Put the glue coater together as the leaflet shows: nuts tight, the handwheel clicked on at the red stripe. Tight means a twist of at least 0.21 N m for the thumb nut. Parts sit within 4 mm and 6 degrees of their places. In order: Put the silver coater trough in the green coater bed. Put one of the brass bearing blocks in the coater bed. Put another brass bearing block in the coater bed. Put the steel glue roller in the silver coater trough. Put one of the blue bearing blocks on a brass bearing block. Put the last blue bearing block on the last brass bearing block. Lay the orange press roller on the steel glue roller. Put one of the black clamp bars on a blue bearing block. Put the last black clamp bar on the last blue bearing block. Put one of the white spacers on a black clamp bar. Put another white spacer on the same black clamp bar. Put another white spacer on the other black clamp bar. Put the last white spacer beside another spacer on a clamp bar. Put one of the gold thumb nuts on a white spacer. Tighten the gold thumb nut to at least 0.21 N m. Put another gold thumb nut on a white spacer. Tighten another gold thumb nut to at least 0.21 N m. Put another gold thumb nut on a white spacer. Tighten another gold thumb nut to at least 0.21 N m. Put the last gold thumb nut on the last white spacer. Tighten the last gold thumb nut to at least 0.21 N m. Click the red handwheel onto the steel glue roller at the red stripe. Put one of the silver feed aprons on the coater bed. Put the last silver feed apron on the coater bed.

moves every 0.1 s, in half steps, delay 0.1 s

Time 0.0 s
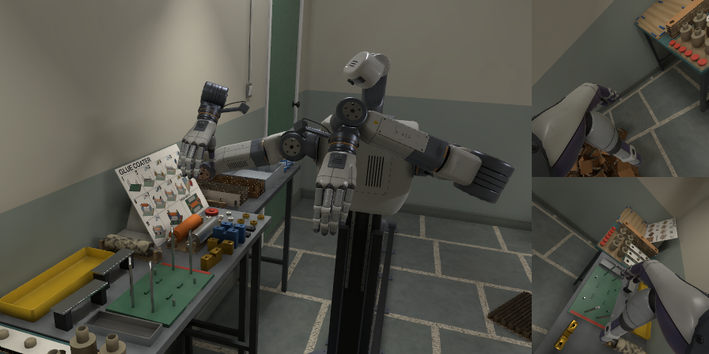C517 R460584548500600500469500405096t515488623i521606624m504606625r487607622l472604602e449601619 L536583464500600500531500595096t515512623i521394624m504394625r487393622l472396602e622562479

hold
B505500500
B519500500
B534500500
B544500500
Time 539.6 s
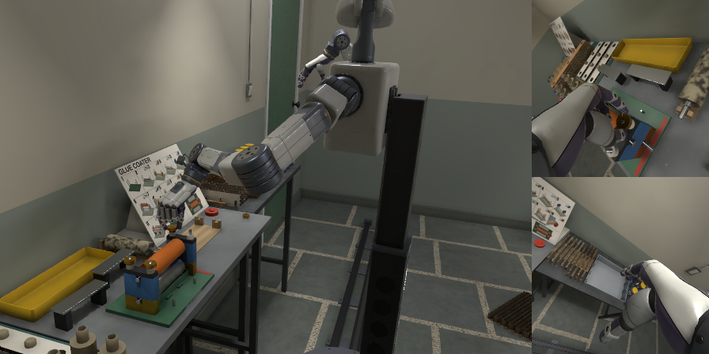C517 R551541730500600500408500540096t515488623i521606624m504606625r487607622l472604602e622557735 L436629550500600500574500567006t503468625i527437626m506456570r490458562l478460557e499568497

Lt497497500i502503500
Lt496500500i503500500
Lt496501499i503499499
Lt500503499i500496499
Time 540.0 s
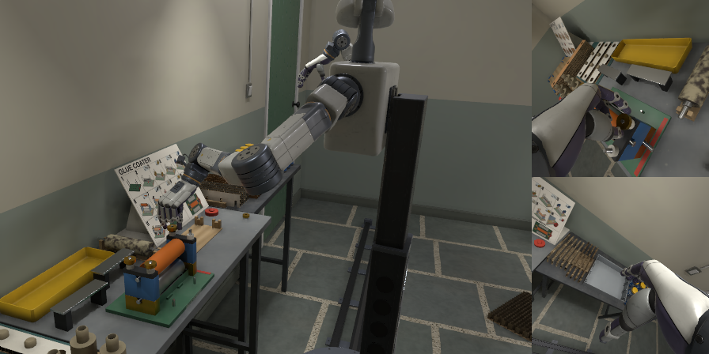C517 R551541730500600500408500540096t515488623i521606624m504606625r487607622l472604602e622557735 L436629550500600500574500567005t498467625i531438626m506456570r490458562l478460557e499568497

Lt507507500i494493500
Lt513509500i487492500
Lt515507500i486495500
Lt510501499i490500499
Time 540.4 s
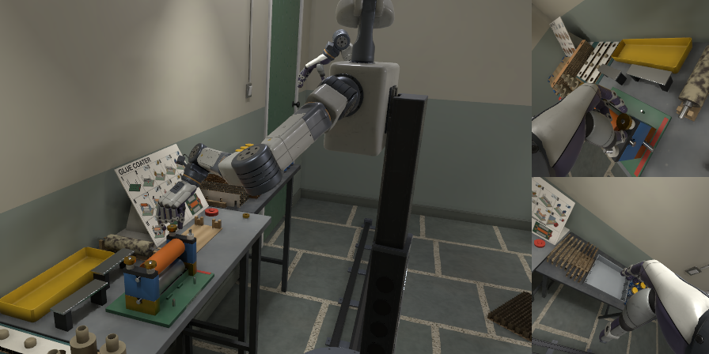C517 R551541730500600500408500540096t515488623i521606624m504606625r487607622l472604602e622557735 L436629549500600500574500567017t510475624i519430625m506456570r490458562l478460557e499568497

Lt505492499i496508499
Lt502486498i500514498
Lt502485497i502515497
Lt499486497i503515497
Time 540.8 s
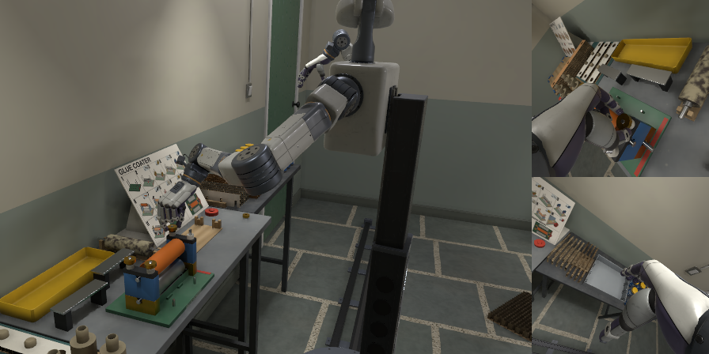C517 R551541730500600500408500540096t515488623i521606624m504606625r487607622l472604602e622557735 L436629550500600500574500567012t514472624i515433625m506456570r490458562l478460557e499568497

Lt498486496i503515496
Lt497485496i504515496
Lt497484497i504515496
Lt497483497i504516496
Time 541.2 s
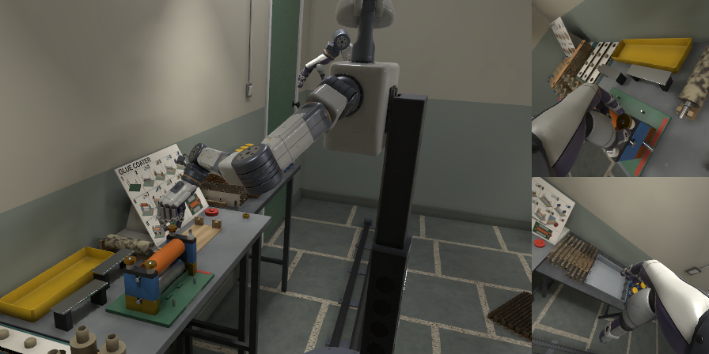C517 R551541730500600500408500540096t515488623i521606624m504606625r487607622l472604602e622557735 L436629550500600500574500567012t510471624i519434626m506456570r490458562l478460557e499568497

Lt498482497i503516496
Lt499482497i502517496
Lt501482497i501517495
hold
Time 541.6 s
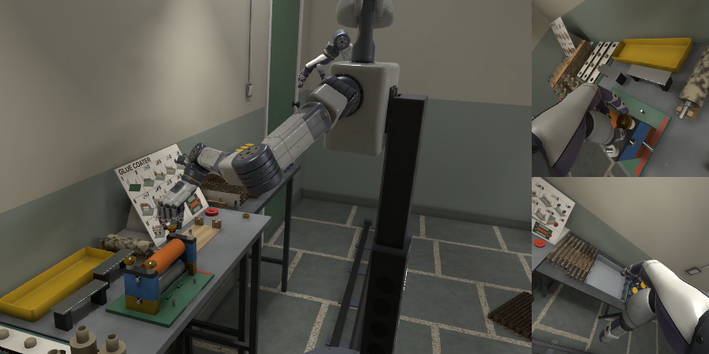C517 R551541730500600500408500540096t515488623i521606624m504606625r487607622l472604602e622557735 L436629550500600500574500567005t502467625i527437626m506456570r490458562l478460557e499568497

Lt496499500i503502500
Lt496502500i504499500
Lt498503500i502497500
Lt504506500i497494500
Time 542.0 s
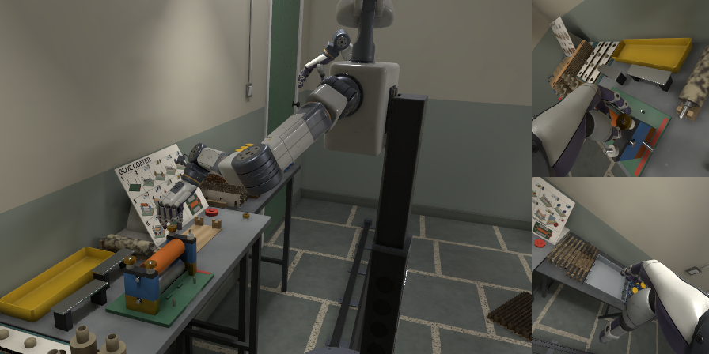C517 R551541730500600500408500540096t515488623i521606624m504606625r487607622l472604602e622557735 L436629550500600500574500567005t498467624i532438626m506456570r490458562l478460557e499568497

Lt511508500i490492500
Lt515508500i485493500
L500500500t513503499i488498499
Lt507496499i494505499
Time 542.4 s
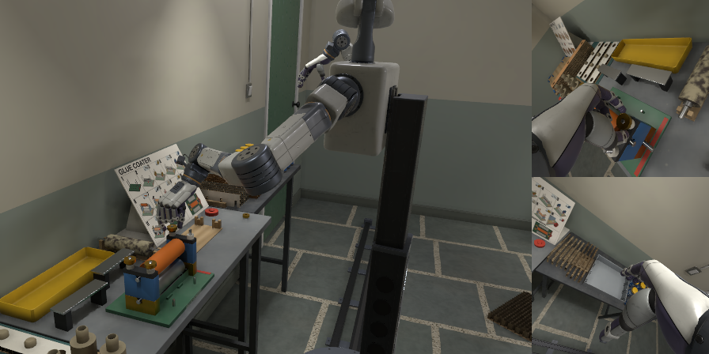C517 R551541730500600500408500540096t515488623i521606624m504606625r487607622l472604602e622557735 L436629550500600500574500567017t513475624i517429626m506456570r490458562l478460557e499568497

Lt503488498i499512498
Lt501485497i501515497
Lt498486497i502515497
Lt498486497
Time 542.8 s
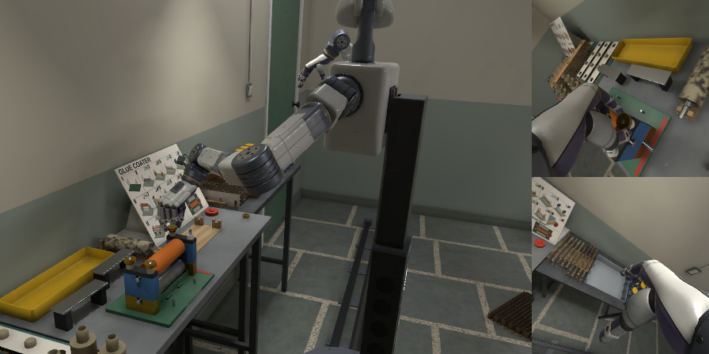C517 R551541730500600500408500540096t515488623i521606624m504606625r487607622l472604602e622557735 L436629550500600500574500567012t514472624i515433625m506456570r490458562l478460557e499568497

Lt498486497i504515496
Lt497485497i504515496
Lt497484496i505516495
Lt497483496
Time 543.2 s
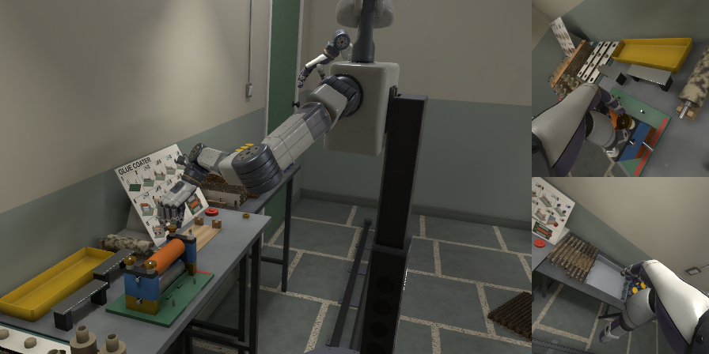C517 R551541730500600500408500540096t515488623i521606624m504606625r487607622l472604602e622557735 L436629550500600500574500567011t509471625i521434626m506456570r490458562l478460557e499568497

Lt498482497i502517496
Lt500482498i500517496
Lt502482498i499516496
Lt497497499i503503499
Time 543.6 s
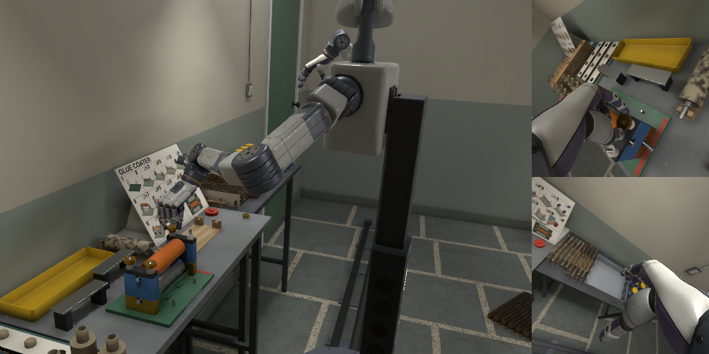C517 R551541730500600500408500540096t515488623i521606624m504606625r487607622l472604602e622557735 L436629550500600500574500567005t501466625i527438626m506456570r490458562l478460557e499568497

Lt496500499i505500499
Lt497502499i504499499
Lt501505500i499496500
Lt508508500i492493500
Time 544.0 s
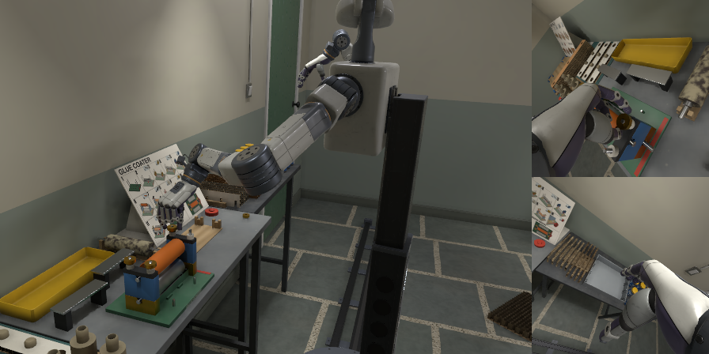C517 R551541730500600500408500540096t515488623i521606624m504606625r487607622l472604602e622557735 L436629549500600500574500567006t498468624i531437625m506456570r490458562l478460557e499568497

Lt514508500i486492500
Lt514506500i486495500
Lt509499500i491501500
Lt505491499i498510499
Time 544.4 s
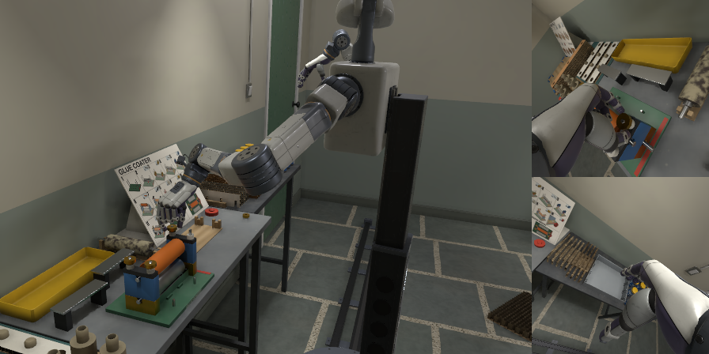C517 R551541730500600500408500540096t515488623i521606624m504606625r487607622l472604602e622557735 L436629549500600500574500567017t514475624i515429625m506456570r490458562l478460557e499568497

Lt502485497i501515497
Lt498486497i502515497
Lt498486497i502515496
Lt498486497i503515496
Lt498485497i504515496
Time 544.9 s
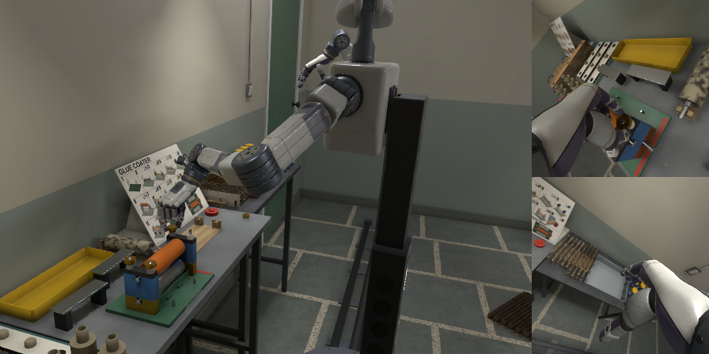C517 R551541730500600500408500540096t515488623i521606624m504606625r487607622l472604602e622557735 L436629550500600500574500567012t513471624i516433626m506456570r490458562l478460557e499568497

Lt497484497i505515496
Lt497483497i504516496
Lt498483497i503517496
Lt500482497i502517496
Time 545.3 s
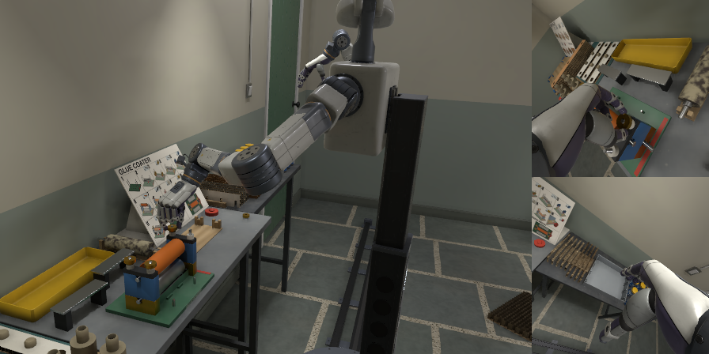C517 R551541730500600500408500540096t515488623i521606624m504606625r487607622l472604602e622557735 L436629550500600500574500567009t505469625i524435626m506456570r490458562l478460557e499568497

Li500517495
Lt497496500i503504499
Lt496499499i503501499
Lt496501500i504499500
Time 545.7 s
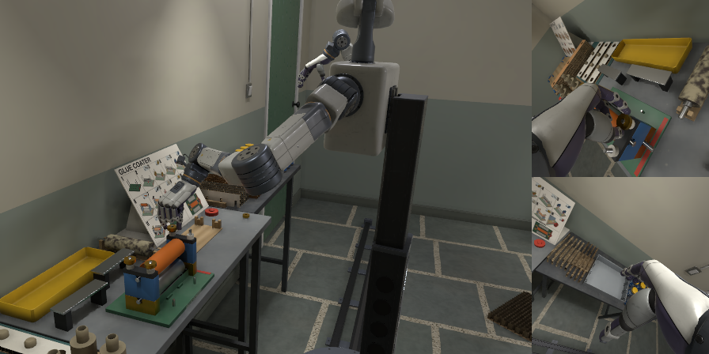C517 R551541730500600500408500540096t515488623i521606624m504606625r487607622l472604602e622557735 L436629549500600500574500567004t499466625i530438626m506456570r490458562l478460557e499568497

Lt499503500i501497500
Lt505507500i495493500
Lt512508500i488492500
Lt515507500i485494500
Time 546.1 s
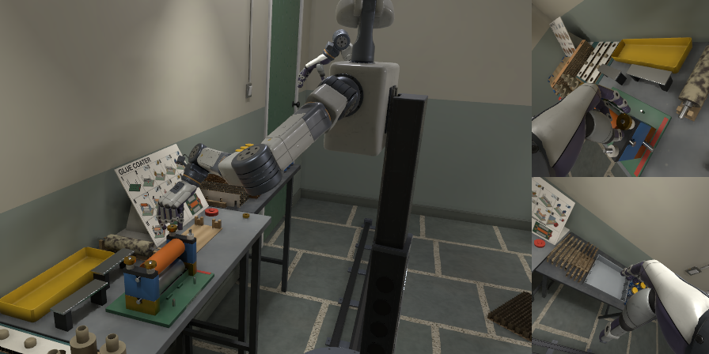C517 R551541730500600500408500540096t515488623i521606624m504606625r487607622l472604602e622557735 L436629549500600500574500567013t503472625i526432626m506456570r490458562l478460557e499568497

Lt512502499i489499499
Lt506494499i495506499
Lt503487498i500513498
Lt502485497i502515497
